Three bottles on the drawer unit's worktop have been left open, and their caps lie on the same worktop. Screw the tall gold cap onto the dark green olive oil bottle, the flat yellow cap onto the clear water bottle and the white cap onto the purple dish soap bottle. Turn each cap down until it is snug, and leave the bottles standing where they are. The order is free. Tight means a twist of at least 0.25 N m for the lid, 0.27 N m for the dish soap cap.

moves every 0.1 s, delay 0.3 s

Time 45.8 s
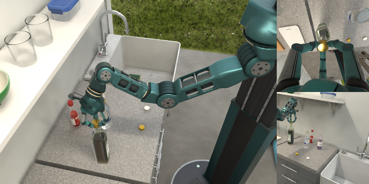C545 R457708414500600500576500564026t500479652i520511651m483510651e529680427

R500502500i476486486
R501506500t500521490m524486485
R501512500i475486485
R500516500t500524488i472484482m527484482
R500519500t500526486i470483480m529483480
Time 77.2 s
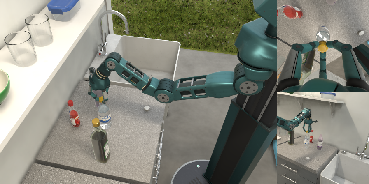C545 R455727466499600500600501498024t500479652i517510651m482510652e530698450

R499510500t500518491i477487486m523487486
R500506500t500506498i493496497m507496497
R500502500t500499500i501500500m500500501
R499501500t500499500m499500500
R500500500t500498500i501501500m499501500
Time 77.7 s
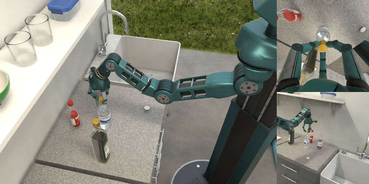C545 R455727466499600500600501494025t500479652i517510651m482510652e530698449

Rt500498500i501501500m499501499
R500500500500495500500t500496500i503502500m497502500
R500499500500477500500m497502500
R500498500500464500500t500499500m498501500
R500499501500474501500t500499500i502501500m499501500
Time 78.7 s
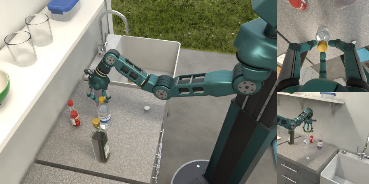C545 R455726466500600500595500532037t500473652i523513652m477513652e529695452

R500500499t500503500i498499500m502499500
Rt500504500i497498500m504498500
R500500498t500504500
Rt500504500i497498500m504498500
Rt500504500i497498500m504498500
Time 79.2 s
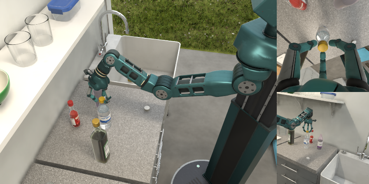C545 R455726466500600500595500532037t500474652i524514652m477513652e529695452

Rt500504500i496498500m504498500
Rt500499500i499500500m501500500
Rt500509496i488493494m512493494
R500502500t500519490i476486486m524486485
R500504500t500526485i468482478m531482477
R500508500m530483478
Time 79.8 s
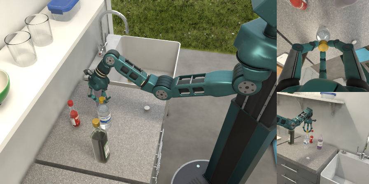C545 R455726465500600500595500532029t500478653i521512653m481511653e529695452

R500513500t500523487m529483479
R501518500500500499500m529483481
R501522500i470483480
R500522500m529483480
hold
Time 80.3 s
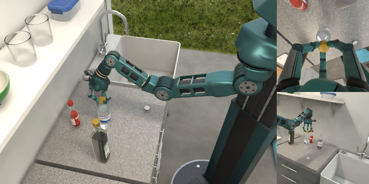C545 R455727465498600500595501531024t500481651i519511651m483510650e529696452

hold
R500521500499508497500
R500521500499517497500
R500521500499519497500
R500521500499518497500
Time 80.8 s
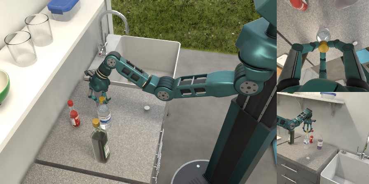C545 R455728465498600501595502530024t500481650i519511650m483510650e530696452

R500521500499516497500
R501521500499514497500
R501521500499509497500
hold
hold
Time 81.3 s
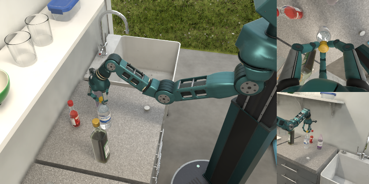C545 R455728465498600501600502500024t500481650i519511650m484510650e530698449

R501511500t500518492i476486487m522487487
R501503500t500506498i491495497m508495497
R499502500t500499500i500500501m500500501
R500502499i501500500m499500500
R501501499t500498499i501501499m499500499
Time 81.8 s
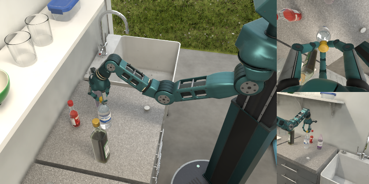C545 R455727466499600501600501495024t500481651i520511651m483510650e530699448

R501499499t500498500i501501499m499501499
R500491500t500494500i504503500m494503500
R499481502500501501500t500491501i507504501m492504501
R497478512501502504500t500491501i506503501
R496481522502503508500t500495501i503501501
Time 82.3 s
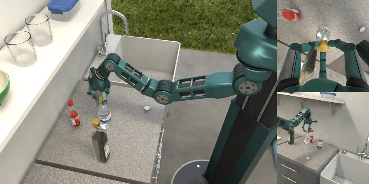C545 R455727465501600500600499494031t500477651i522513651m481511651e530698448

R495490526504504512500m498501501
R495499527505503514500
R494502531505502514500m499501501
R492502536505502512500
R491501541503502504500
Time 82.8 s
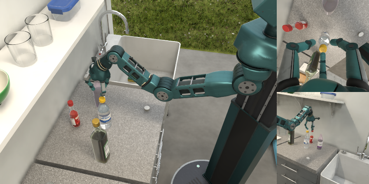C545 R453718475486599504598514490047t500468652i528516652m473515652e530697452

R490500544500503496500
R491501542498503494500
R493506534498503495500
R497510520
R499511507501501501500
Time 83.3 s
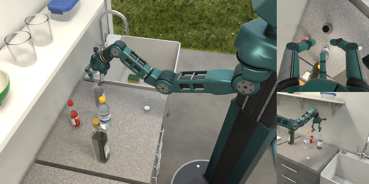C545 R447718496479597509597522486047t500468652i528516652m473516653e532694460

R500508501
hold
R500500500500500500500
hold
R500500500
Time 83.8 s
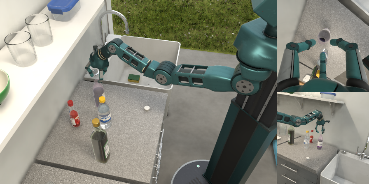C545 R446723504482598509597520484047t500468652i528516652m473516653e531685466

hold
hold
hold
R496506502
R492513504
R493518503
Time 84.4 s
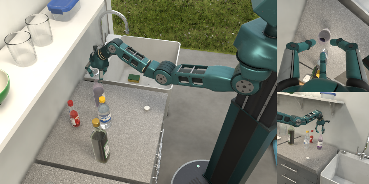C545 R446723504482598509597520484047t500468652i528516652m473516653e531685466

R496519501
R498515500
R500508500
R500503500
hold
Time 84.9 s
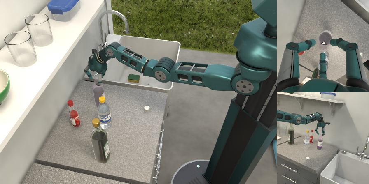C545 R444730505482598509597519483047t500468652i528516652m473516653e530681466

R500500500
hold
Rt500502500i498499500m503498500
Rt500504500i496498500m505497500
hold
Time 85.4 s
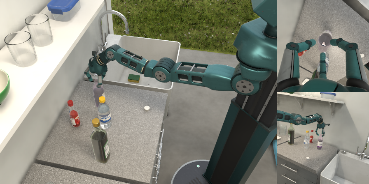C545 R443732505482598509597520484047t500468652i528516652m473516653e530681466

Rt500504501i496498500m505497500
Rt500504501i496498500m505497500
Rt500504500i496498500m505497500
Rt500506500i496498500m505497500
Rt500506500i496498500m505497500
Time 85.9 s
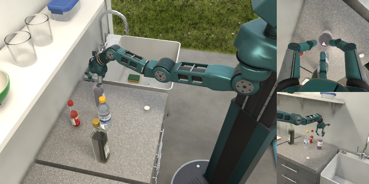C545 R443732505482598509597520484038t500472652i524514652m477513653e530681466

Rt500505500i496498500m501500500
Rt500505500i496498500
Rt500503499i498499499m504498498
Rt500506497i494496497m510494495
Rt500508496i491495495m514492494
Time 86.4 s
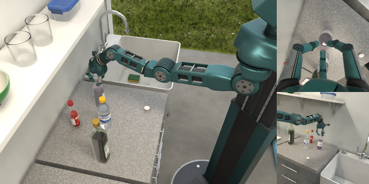C545 R443732505482598509597520484025t500479653i519511653m483510653e530681466

Ri490495495m512493494
Rm511494495
Ri491495496
hold
hold
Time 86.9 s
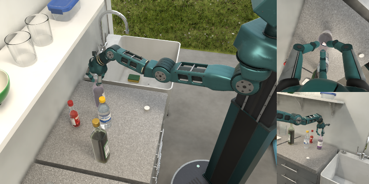C545 R443732505482598509597520484023t500481653i518510652m484509652e530681466

R500498500
R501494500
R503490500
R511487498500500500500t500509496i489494495m512493494
R522487495t500510495i488493494m514492493
R530490493499500499500t500511495i487493493m515492492
R533494492i487493493
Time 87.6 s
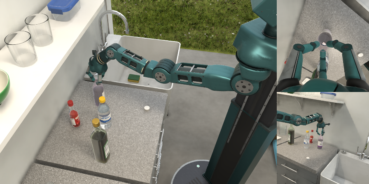C545 R444730505482598509597519484023t500481652i518510652m484509653e530683466

R534497492i486493493
R534498493i487493493
R534499493499500498500
R533500493
R531502493
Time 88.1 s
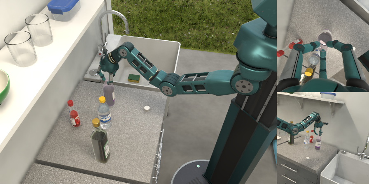C545 R461727501482598508597519484022t500481652i518510652m484509652e538702464

R528504493
R519506495
R509508498
R503508500
R500505500
